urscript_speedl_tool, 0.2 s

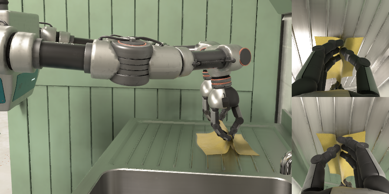R 251 320 1153, 16 99 -1, -99 16 4, 1, tips 0 -9 146, 23 2 145, 0 10 148, -23 3 147. L 254 320 1347, 16 99 0, 99 -16 -3, 1, tips 0 10 145, 23 -2 145, 0 -9 148, -23 -2 146. Base. Camera 380, 0 18 98, 100 -1 0

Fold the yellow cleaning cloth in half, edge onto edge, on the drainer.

speedl(in_tool([0.001, -0.076, -0.169, 0.63, 0.01, 0.00]), a=5) # right
rq_move(255) # right
set_thumb([0.000, -0.005, 0.001]) # right
set_index([0.000, 0.000, 0.000]) # right
set_middle([0.000, 0.000, 0.000]) # right
set_ring([0.000, 0.000, 0.000]) # right
speedl(in_tool([0.001, 0.077, -0.162, -0.61, 0.02, 0.01]), a=5) # left
rq_move(254) # left
set_thumb([0.000, 0.000, 0.000]) # left
set_index([0.000, -0.006, 0.006]) # left
set_middle([0.000, 0.000, 0.000]) # left
set_ring([0.000, 0.000, 0.000]) # left
set_base([0.000, 0.000, 0.00])
